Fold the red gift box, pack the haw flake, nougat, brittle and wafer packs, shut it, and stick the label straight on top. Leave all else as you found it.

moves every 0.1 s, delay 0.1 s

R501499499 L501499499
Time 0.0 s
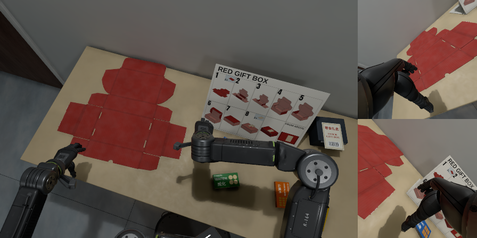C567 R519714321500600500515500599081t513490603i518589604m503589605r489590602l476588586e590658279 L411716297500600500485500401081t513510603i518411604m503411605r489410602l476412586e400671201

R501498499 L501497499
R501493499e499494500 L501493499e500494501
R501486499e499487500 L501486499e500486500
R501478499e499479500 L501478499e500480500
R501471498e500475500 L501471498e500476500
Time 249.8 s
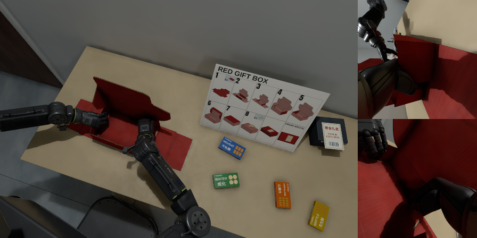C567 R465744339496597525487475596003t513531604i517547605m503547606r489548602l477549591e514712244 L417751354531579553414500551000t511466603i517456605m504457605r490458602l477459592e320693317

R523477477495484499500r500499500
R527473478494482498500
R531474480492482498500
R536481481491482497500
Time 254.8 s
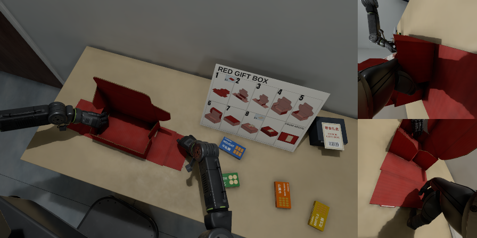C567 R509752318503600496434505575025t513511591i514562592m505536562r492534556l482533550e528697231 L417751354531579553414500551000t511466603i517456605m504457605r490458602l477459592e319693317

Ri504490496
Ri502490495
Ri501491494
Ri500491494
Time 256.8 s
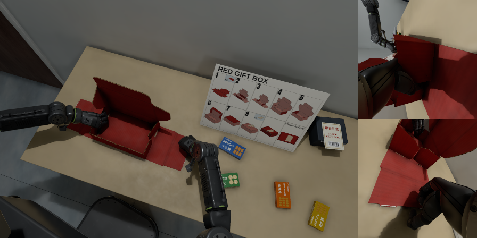C567 R509755318503600496434505575008t513511591i516527566m505536562r492534556l482533550e527699232 L417751354531579553414500551000t511466603i517456605m504457605r490458602l477459592e319693317

R499508501
R500506501
R500505501
R499504501
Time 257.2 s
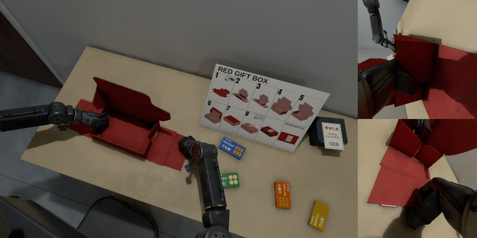C567 R509757319503600496434505575008t513511591i516527566m505536562r492534556l482533550e527700233 L417751354531579553414500551000t511466603i517456605m504457605r490458602l477459592e320693317

hold
R499502500
hold
R500501500
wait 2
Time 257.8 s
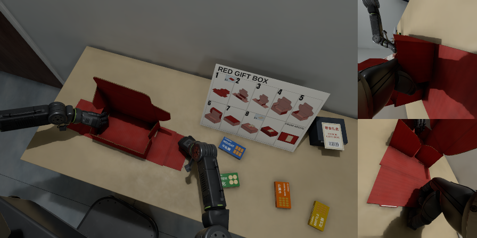C567 R509757319504600496434505575008t513511591i516527566m505536562r492534556l482533550e527700233 L417751354531579553414500551000t511466603i517456605m504457605r490458602l477459592e320693317

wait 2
R499501501
R498501501
R497501501
R496501501
R496501501
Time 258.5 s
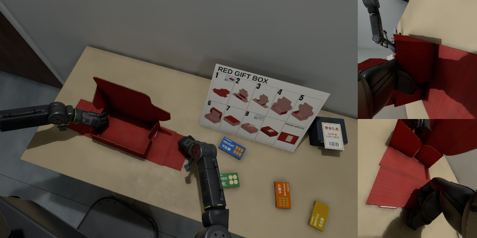C567 R508757319504600496434505575008t513511591i516527566m505536562r492534556l482533550e526700233 L417751354531579553414500551000t511466603i517456605m504457605r490458602l477459592e320693317

R496501501
R496501501
R496501501
R497501501
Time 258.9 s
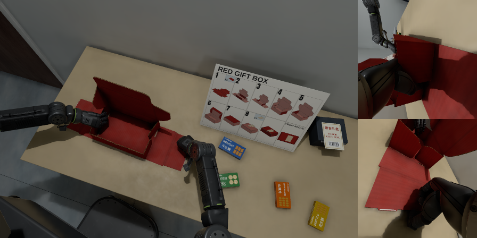C567 R507757319504600496434505575008t512511591i516527566m505536562r492534556l482533550e526700233 L417751354531579553414500551000t511466603i517456605m504457605r490458602l477459592e320693317

hold
R498501501
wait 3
R498501501
R497501501
R496501501
R496501501
R496501501
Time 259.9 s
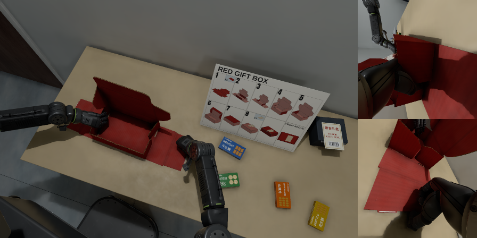C567 R507757320504600496434505575009t511510591i516527566m505536562r492534556l482533550e526700233 L417751354531579553414500551000t511466603i517456605m504457605r490458602l477459592e320693317

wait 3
R498499501
R497499501
R497497502
R497496502
R497493501
R497491501
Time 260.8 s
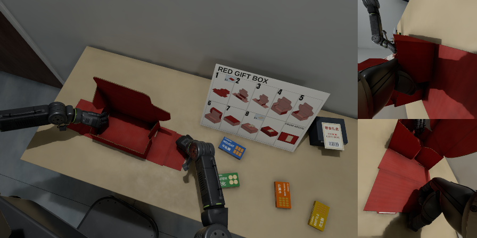C567 R506756320503600496434505575010t511509592i516527566m505536562r492534556l482533550e526700233 L417751354531579553414500551000t511466603i517456605m504457605r490458602l477459592e319693317

R496489501
R496488501
R496487502
R496487502
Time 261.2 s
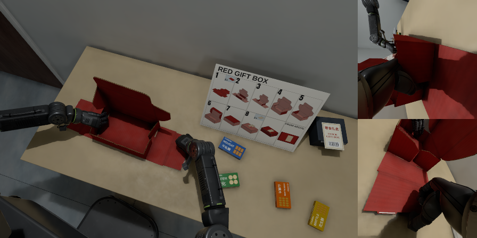C567 R506753320503600496434505575010t511509592i516527566m505536562r492534556l482533550e527698233 L417751354531579553414500551000t511466603i517456605m504457605r490458602l477459592e319693317

R496490502
hold
hold
hold
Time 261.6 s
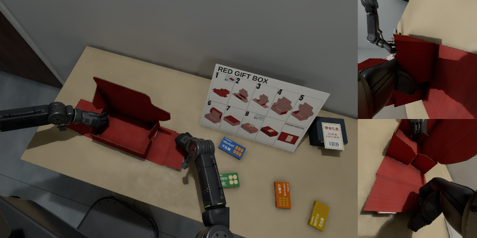C567 R505750320503600496434505575010t511509592i516527566m505536562r492534556l482533550e527697233 L417751354531579553414500551000t511466603i517456605m504457605r490458602l477459592e319693317

hold
R498497501
R497494501
R496491502
R495488502500499500500
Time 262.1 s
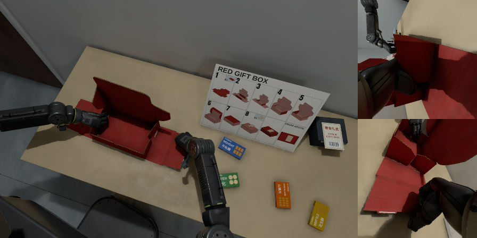C567 R505748320503600496434505575010t511509592i516527566m505536562r492534556l482533550e527697233 L417751354531579553414500551000t511466604i517456605m504457605r490458602l477459592e319693317

R494486502500497500500
R492484501500494500500
R491482501500493500500 L500508499
R490481502500492500500
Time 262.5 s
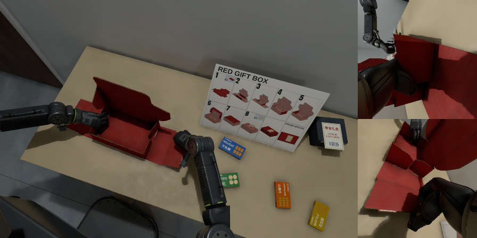C567 R503743321504600497430505572009t512510592i516527566m505536562r492534556l482533550e528695234 L417751354531579553414500551000t511466603i517456605m504457605r490458602l477459592e319693317

R489482502499491500500
R490482502500491500500
R489482502500491500500
R489483502500491500500
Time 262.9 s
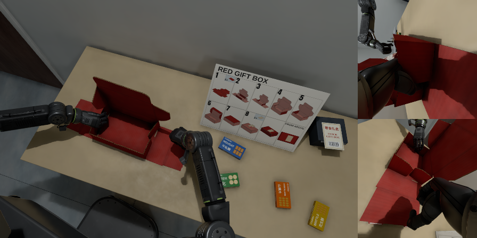C567 R500737321504600497423505564008t513511591i516527566m505536562r492534556l482533550e527693237 L417751354531579553414500551000t511466603i517456605m504457605r490458602l477459592e319693317

R488484502499491500500
R487484502500491500500
R486485502500491500500e498491510
R486485502500491500500e498488511
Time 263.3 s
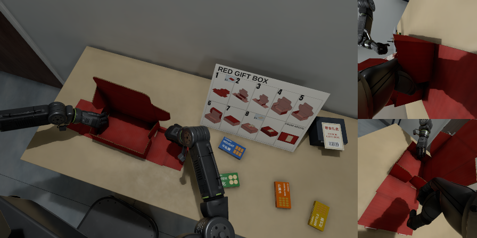C567 R496732322505600497417505555008t513511591i516527566m505536562r492534556l482533550e526691240 L417751354531579553414500551000t511466603i517456605m504457605r490458602l477459592e319693317

R487486503499492500500e498486511
R487487503500492501500e498488511
R487489503500493501500e497489512
R488491503500493500500e497490510 L500509499
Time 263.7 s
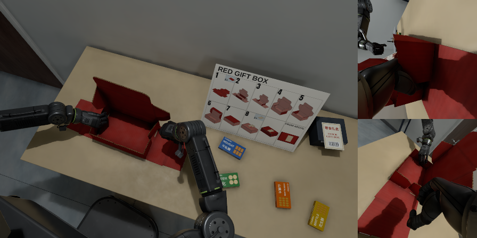C567 R491727323505600498412505547008t513511591i516527566m505536562r492534556l482533550e526687244 L417751354531579553414500551000t511466603i517456605m504457605r490458602l477459592e319693317

R490493503500494500500e498490508
R492495502e498491507
R495497501500498500500
R498498501
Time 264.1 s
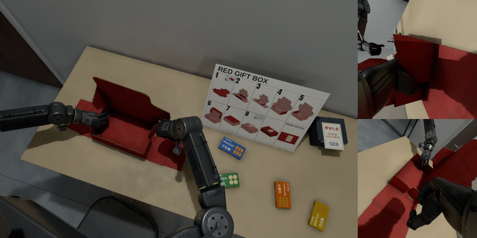C567 R488725324505600498410505542008t513511591i516527566m505536562r492534556l482533550e525684246 L417751354531579553414500551000t511466603i517456605m504457605r490458602l477459592e320692317

L500508499
hold
R500500500 L500509499
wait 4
L500508499501500499500
L500508499502500499500
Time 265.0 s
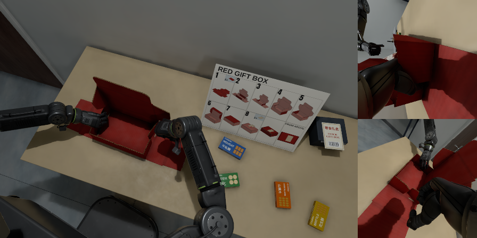C567 R488725324505600498409505542008t513511591i516527566m505536562r492534556l482533550e525683246 L417751354531579553414500551000t511466603i517456605m504457605r490458602l477459592e319692317

L500507499503500498500
L500507499504501498500
L500508499505501498500
hold
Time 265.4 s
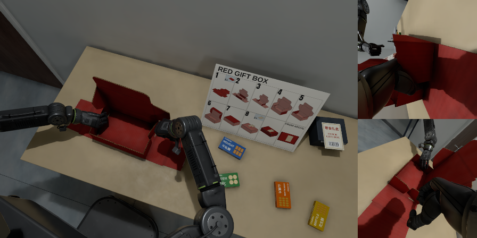C567 R488725324505600498409505542008t513511591i516527566m505536562r492534556l482533550e525683246 L417751354532577555414500551000t512466604i517456605m504457605r490458602l477459592e319692317

L500508499504500498500
hold
hold
L500507499
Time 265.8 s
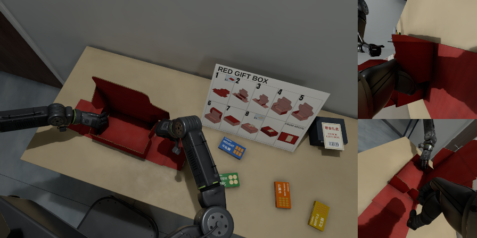C567 R488725324505600498409505542008t513511591i516527566m505536562r492534556l482533550e525683246 L417751354532576556414499551000t512466604i517456605m504457605r490458602l477459592e319692317

hold
hold
R505505497500502500500
R510511494500506500500
R518520491500511500500
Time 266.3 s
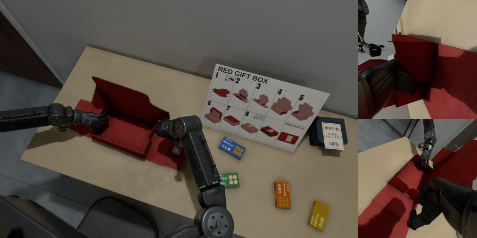C567 R489726323505600498410506543008t513511591i516527566m505536562r492534556l482533550e526684245 L417751354532576556414499551000t512466604i517456605m504457605r490458602l477459592e319692317

R523526489500514500500
R527530488500516500500
R528532487500517500500
R526534488500516500500
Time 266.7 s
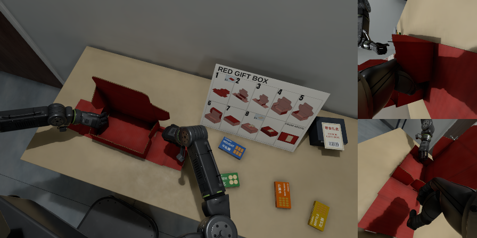C567 R497735320504600497418505557008t513511591i516527566m505536562r492534556l482533550e529688237 L417751354532576556414499551000t512466604i517456605m504457605r490458602l477459592e319692317

R523535489500515500500
R519534490500513500500 L500508500
R515531491500511500500e502508488
R511525494500508500500
